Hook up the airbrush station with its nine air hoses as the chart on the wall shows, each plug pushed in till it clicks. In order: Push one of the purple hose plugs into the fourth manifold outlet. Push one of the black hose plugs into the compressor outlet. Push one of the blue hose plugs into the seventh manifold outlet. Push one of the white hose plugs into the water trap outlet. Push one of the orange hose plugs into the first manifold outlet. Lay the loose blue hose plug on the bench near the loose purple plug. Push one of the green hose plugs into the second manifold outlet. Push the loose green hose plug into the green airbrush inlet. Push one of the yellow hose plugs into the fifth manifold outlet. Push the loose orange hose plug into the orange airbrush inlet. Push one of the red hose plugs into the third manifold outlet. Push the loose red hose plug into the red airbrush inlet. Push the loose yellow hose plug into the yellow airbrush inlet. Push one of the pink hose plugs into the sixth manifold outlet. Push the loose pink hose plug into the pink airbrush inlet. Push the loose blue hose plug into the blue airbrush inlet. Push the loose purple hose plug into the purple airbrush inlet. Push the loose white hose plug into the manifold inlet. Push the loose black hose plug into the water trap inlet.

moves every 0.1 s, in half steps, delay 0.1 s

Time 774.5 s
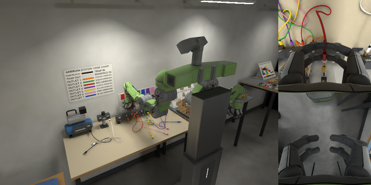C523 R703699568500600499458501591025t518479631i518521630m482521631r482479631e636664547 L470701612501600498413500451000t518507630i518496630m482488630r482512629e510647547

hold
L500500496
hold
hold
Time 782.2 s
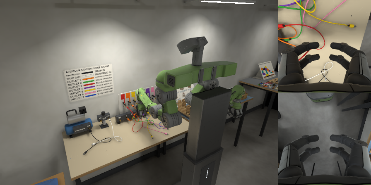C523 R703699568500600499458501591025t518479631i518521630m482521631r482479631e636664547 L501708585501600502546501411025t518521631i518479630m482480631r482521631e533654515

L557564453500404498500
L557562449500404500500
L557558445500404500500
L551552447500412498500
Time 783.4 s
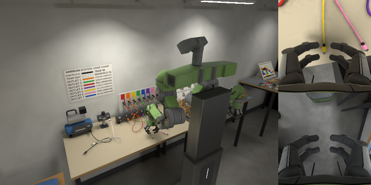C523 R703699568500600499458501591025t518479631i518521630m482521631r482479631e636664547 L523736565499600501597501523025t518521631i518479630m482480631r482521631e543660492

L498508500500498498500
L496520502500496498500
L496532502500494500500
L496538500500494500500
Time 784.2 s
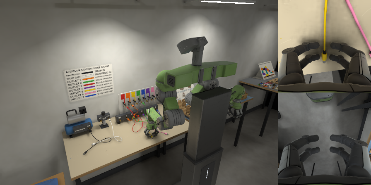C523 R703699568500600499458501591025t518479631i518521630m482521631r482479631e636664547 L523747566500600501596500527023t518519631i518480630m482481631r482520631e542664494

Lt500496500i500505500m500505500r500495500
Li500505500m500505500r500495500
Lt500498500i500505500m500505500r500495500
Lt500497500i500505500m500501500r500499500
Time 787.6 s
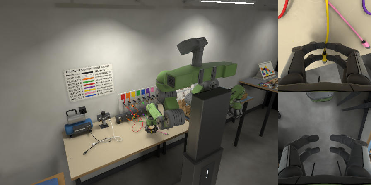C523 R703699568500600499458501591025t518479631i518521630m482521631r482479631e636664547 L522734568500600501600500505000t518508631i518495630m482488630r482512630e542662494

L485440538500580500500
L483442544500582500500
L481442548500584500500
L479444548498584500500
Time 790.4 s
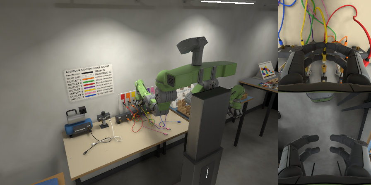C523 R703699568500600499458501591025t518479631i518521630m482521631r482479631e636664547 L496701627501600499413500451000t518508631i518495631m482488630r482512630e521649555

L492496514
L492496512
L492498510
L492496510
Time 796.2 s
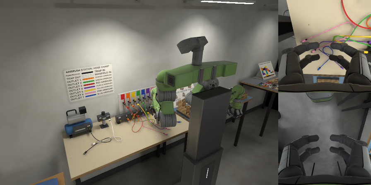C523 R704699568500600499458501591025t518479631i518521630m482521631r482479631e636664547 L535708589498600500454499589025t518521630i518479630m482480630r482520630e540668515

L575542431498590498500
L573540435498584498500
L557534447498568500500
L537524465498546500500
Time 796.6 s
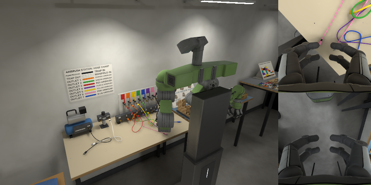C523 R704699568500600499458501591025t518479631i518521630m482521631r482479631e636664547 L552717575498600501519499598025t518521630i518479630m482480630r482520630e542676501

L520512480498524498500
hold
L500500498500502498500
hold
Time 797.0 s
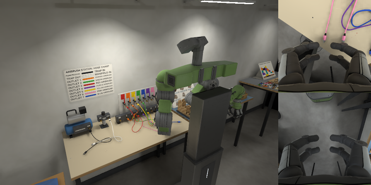C523 R704699568500600499458501591025t518479631i518521630m482521631r482479631e636664547 L557720570498600501540500592025t518521630i518479630m482480630r482520630e542678497

hold
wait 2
L498500500
hold
L498500500
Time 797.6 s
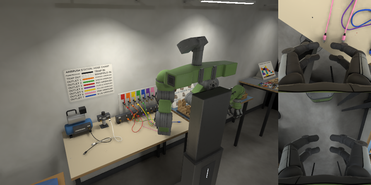C523 R704699568500600499458501591025t518479631i518521630m482521631r482479631e636664547 L557720570499600501540500592025t518521630i518479630m482480630r482520630e542678497

hold
hold
B501500500
B505494500
B514483500
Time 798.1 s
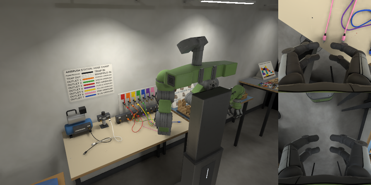C523 R704699568500600499458501591025t518479631i518521630m482521631r482479631e636664547 L557720570499600501540500592025t518521630i518479630m482480630r482520630e542678497

B523472500
B527466500
B527466500
B521474500
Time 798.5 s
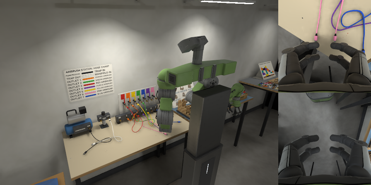C523 R709699583500600499458501591025t518479631i518521630m482521631r482479631e643664564 L563720586499600501540500592025t518521630i518479630m482480630r482520630e549678515

B511487500
hold
hold
hold
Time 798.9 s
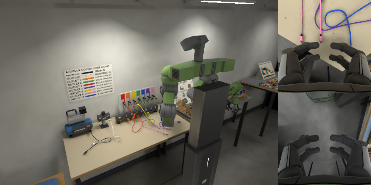C523 R713700592500600498458502591025t518479631i518521630m482521631r482479631e643663568 L566721594498600500540501592025t518521630i518479630m482480630r482520630e550678518

hold
hold
hold
hold
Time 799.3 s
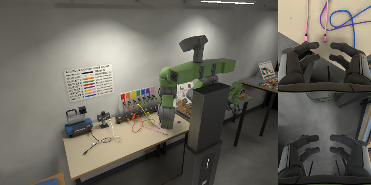C523 R711698588501600499458501591025t518479631i518521630m482521631r482479631e644664568 L565720591499600501540499592025t518521630i518479630m482480630r482520630e550678518

hold
hold
R496496492 L496512490e498494494
L498530492
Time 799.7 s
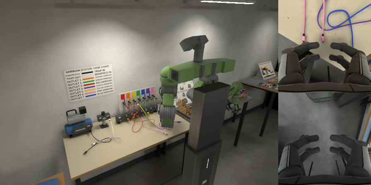C523 R712699590500600499458501591025t518479631i518521630m482521631r482479631e644664568 L565720592499600501540500592025t518521630i518479630m482480630r482520630e550678519

L498550494
L498564492
L498556492
L496538492
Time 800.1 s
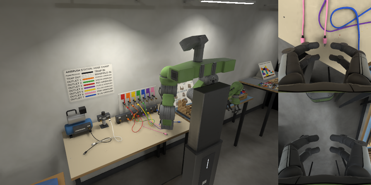C523 R712699590500600499458501591025t518479631i518521630m482521631r482479631e644664568 L565730591499600500540500592025t518521630i518479630m482480630r482520630e550680516

L498518496
hold
hold
hold
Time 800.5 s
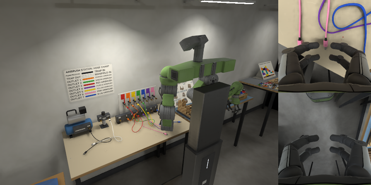C523 R712699590500600499458501591025t518479631i518521630m482521631r482479631e644664568 L565736590499600501540500592025t518521630i518479630m482480630r482520630e549681515

L502512500502500504500
L504526500504500508500
L504538500504498508500
L502544502504498506500
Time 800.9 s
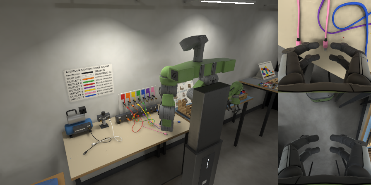C523 R712699590500600499458501591025t518479631i518521630m482521631r482479631e644664568 L565738590496600502540500592025t518521630i518479630m482480630r482520630e549682514

L496538504
L488524504
L480510506
L476504508t500498500i500503500m500503500r500497500
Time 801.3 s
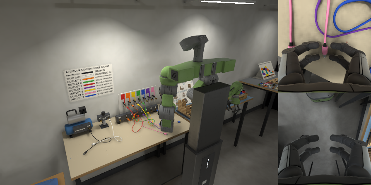C523 R712699590500600499458501591025t518479631i518521630m482521631r482479631e644664568 L564746591493600503539500592025t518521630i518479630m482480630r482520630e549684515

L480502508t500495500i500505500m500505500r500495500
L486500504500500500500
Lt500496500i500505500m500505500r500495500
Lt500497500i500505500m500505500r500495500
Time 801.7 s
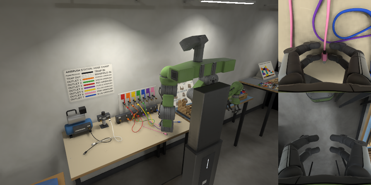C523 R712699590500600499458501591025t518479631i518521630m482521631r482479631e644664568 L560747593493600503539500592018t518517630i518483630m482484630r482516630e549684515

Lt500497500i500505500m500505500r500495500
Lt500497500i500505500m500499500r500500499
Lt500496500i500505500m500499499r500501499
Lt500496500i500505500m500499499
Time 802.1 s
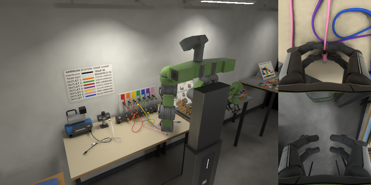C523 R712699590500600499458501591025t518479631i518521630m482521631r482479631e644664568 L560747593493600503539500592009t518514631i518489631m482486631r482514631e549684515

Lt500496500i500505500
Lt500496500i500505500
Lt500496500i500505500
Lt500500499i500506499
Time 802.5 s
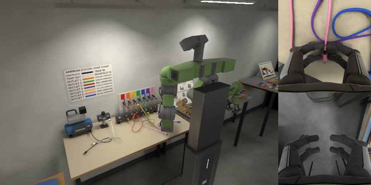C523 R712699590500600499458501591025t518479631i518521630m482521631r482479631e644664568 L560747593493600503539500592001t518510631i518493631m482485630r482515630e549684515

L498500498t500500499i500502499
L500498498t500493495i500512492m500511495r500489495
L502496500t500485490i500520484m500520488r500480488
L504494498t500481486i500526477m500525482r500474482
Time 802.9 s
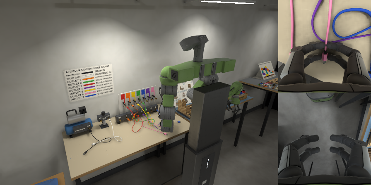C523 R712699590500600499458501591025t518479631i518521630m482521631r482479631e644664568 L560746593493600503539500592000t518511631i518495631m482486630r482514630e549684515

L506494496t500481486m500524483
L508494494
L508486496
L506476496i500526479
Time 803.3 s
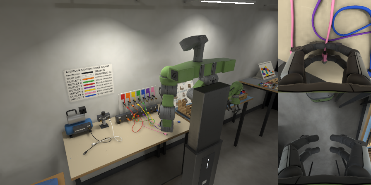C523 R712699590500600499458501591025t518479631i518521630m482521631r482479631e644664568 L562745592493600503539500592000t518509630i518495630m482489628r482512629e549684515

L502472498
L500474498
L498484498
hold
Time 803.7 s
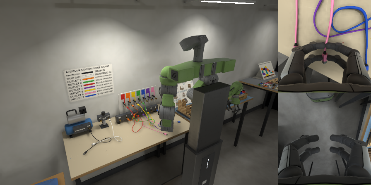C523 R712699590500600499458501591025t518479631i518521630m482521631r482479631e644664568 L563740592493600504539499592000t518509630i518495630m482489628r482512629e549683515

hold
hold
hold
L496484506500490500500
L494466514500476500500
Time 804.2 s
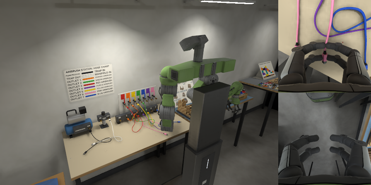C523 R712699590500600499458501591025t518479631i518521630m482521631r482479631e644664568 L562739592493600503538500592000t518509630i518495630m482489628r482512629e549683515

L487444528500458498500
L483426540500444498500
L479416552498434498500
L477416558498430498500
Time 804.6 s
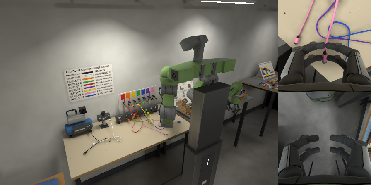C523 R712699590500600499458501591025t518479631i518521630m482521631r482479631e644664568 L560726599494600501505499600000t518509630i518495630m482489628r482512629e551679522

L473416563500428500500
L471420565500428500500
L471420565500426498500i500526478
L469422565502426498500
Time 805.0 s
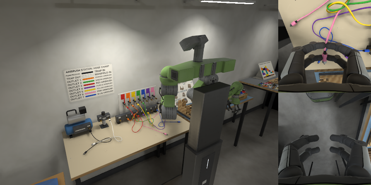C523 R712699590500600499458501591025t518479631i518521630m482521631r482479631e644664568 L554708613495600497453500588000t518509630i518495630m482489628r482512629e551667538

L467430569502428500500
L467442573502428500500
L469468571502428500500
L471498561504428500500
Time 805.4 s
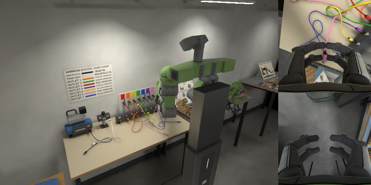C523 R712699590500600499458501591025t518479631i518521630m482521631r482479631e644664568 L547694631498600495410501544000t518509630i518495630m482489628r482512629e549650558

L479540544504428500500
L487576526504428500500
L492600514504428502500
L492606510504430502500
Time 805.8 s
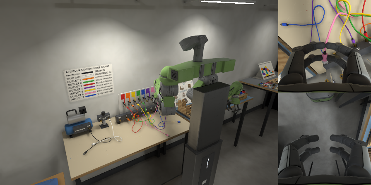C523 R712699590500600499458501591025t518479631i518521630m482521631r482479631e644664568 L544705638500600496400500499000t518509630i518495630m482489628r482512629e548651563

L492604512504436502500
L490596516506446502500
L486584522504464500500
L481568526504482500500
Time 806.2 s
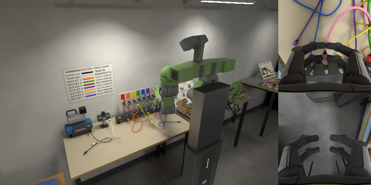C523 R712699590500600499458501591025t518479631i518521630m482521631r482479631e644664568 L541726642501600497410499456000t518508630i518495630m482489628r482512629e547658565

L481550528504492502500
L483536526
L488522520
L494514510502502500500
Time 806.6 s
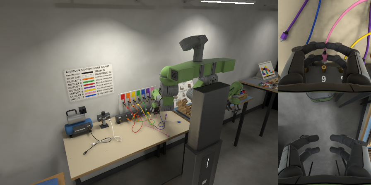C523 R712699590500600499458501591025t518479631i518521630m482521631r482479631e644664568 L538735649500600498413499450000t518509630i518495630m482489628r482512629e545658573

L496506502
L498502498
hold
hold
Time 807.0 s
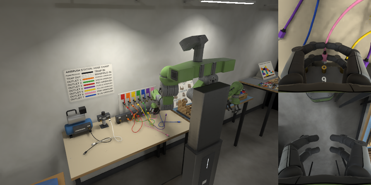C523 R712699590500600499458501591025t518479631i518521630m482521631r482479631e644664568 L537737650501600498413500451000t518509630i518495630m482489628r482512629e544658575

hold
hold
L494496508
L490494516
L490496516
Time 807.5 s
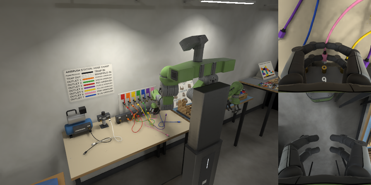C523 R712699590500600499458501591025t518479631i518521630m482521631r482479631e644664568 L537737651500600499413500451000t518508630i518495630m482489628r482512629e544657576

L492498512
L492498510
L492496510
L490496512
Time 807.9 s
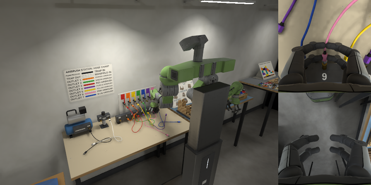C523 R712699590500600499458501591025t518479631i518521630m482521631r482479631e644664568 L535736654501600498413500451000t518509630i518495630m482489628r482512629e543655580

L490496514
L490496516
L490496514
L492496510
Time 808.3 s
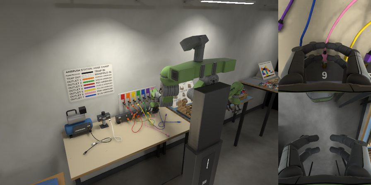C523 R712699589500600499458501591025t518479631i518521630m482521631r482479631e644664568 L534736655500600498413499451000t518509630i518495630m482489628r482512629e542653583

hold
hold
hold
L494494506
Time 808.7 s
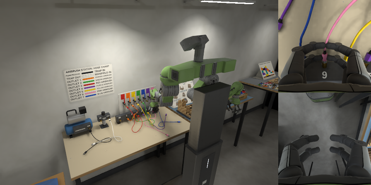C523 R712699589500600499458501591025t518479631i518521630m482521631r482479631e644664568 L534737655500600498413499451000t518508630i518495630m482489628r482512629e542653583

L496494502
L498496500
L500494496
hold
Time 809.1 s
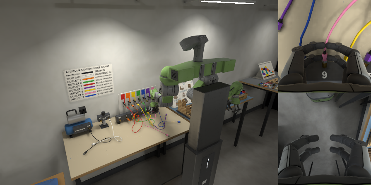C523 R712699590500600499458502591025t518479631i518521630m482521631r482479631e644664568 L534736655500600499413500451000t518508630i518495630m482489628r482512629e543654582

L500496496
hold
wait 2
L500496494
hold
